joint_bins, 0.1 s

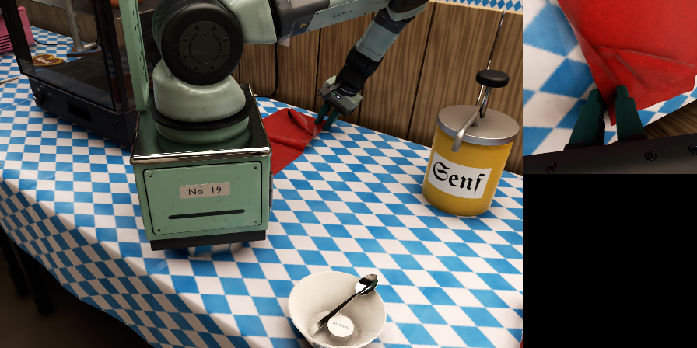R joints -10 76 44 93 -36 32 15, 325 359 20, -30 30 -91, -64 64 42, 18. Camera -2 -694 573, 12 82 -55, 99 -14 0

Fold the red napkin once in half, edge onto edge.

131 123 130 131 130 131 127 49
